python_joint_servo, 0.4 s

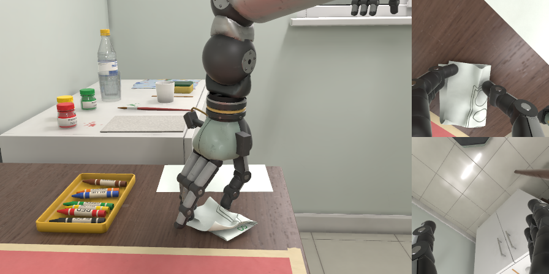R joints 132 -8 -121 69 -72 52 73, 558 51 1076, 0 0 -100, 0 100 0, 126, tips 0 -75 145, 23 74 147, 0 74 147, -23 74 147. L joints 93 76 -110 66 -69 8 166, 476 656 784, 9 -1 -100, -11 -99 0, 53, tips 0 11 145, 23 -39 147, 0 -59 147, -23 -90 139. Torso joints 656. Camera 13 1084 1088, 73 -62 -29, -65 -76 -1
right.servo_j([2.311, -0.134, -2.120, 1.205, -1.251, 0.909, 1.277])
right.gripper.move(0.126)
right.move_thumb(0.000, -0.075, 0.145)
right.move_index(0.023, 0.074, 0.147)
right.move_middle(0.000, 0.074, 0.147)
right.move_ring(-0.023, 0.074, 0.147)
left.servo_j([1.627, 1.320, -1.923, 1.160, -1.210, 0.146, 2.898])
left.gripper.move(0.053)
left.move_thumb(0.000, 0.011, 0.145)
left.move_index(0.023, -0.039, 0.147)
left.move_middle(0.000, -0.059, 0.147)
left.move_ring(-0.023, -0.090, 0.139)
torso.move(0.656)

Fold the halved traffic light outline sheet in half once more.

left.servo_j([1.611, 1.315, -1.924, 1.156, -1.194, 0.149, 2.901])
